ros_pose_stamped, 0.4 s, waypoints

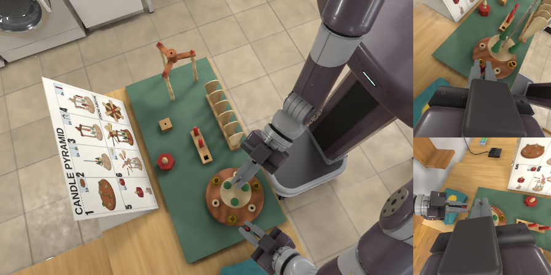R 511 155 266, 77 32 -56, 38 -92 0, 4. L 526 261 135, 31 -72 -63, -92 -39 0, 13. Camera 610 260 932, -10 -33 -94, -92 39 -4
right_pose: {position: {x: 0.5111, y: 0.1549, z: 0.2664}, orientation: {x: -0.866, y: -0.172, z: -0.461, w: 0.092}}
right_gripper: {position: 0.0041}
left_pose: {position: {x: 0.5261, y: 0.2605, z: 0.1352}, orientation: {x: 0.752, y: -0.498, z: 0.361, w: 0.238}}
left_gripper: {position: 0.0127}

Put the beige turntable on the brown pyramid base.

right_pose: {position: {x: 0.5092, y: 0.1554, z: 0.2624}, orientation: {x: -0.864, y: -0.172, z: -0.464, w: 0.091}}
right_gripper: {position: 0.0000}
left_pose: {position: {x: 0.5260, y: 0.2607, z: 0.1352}, orientation: {x: 0.752, y: -0.498, z: 0.361, w: 0.238}}
left_gripper: {position: 0.0000}
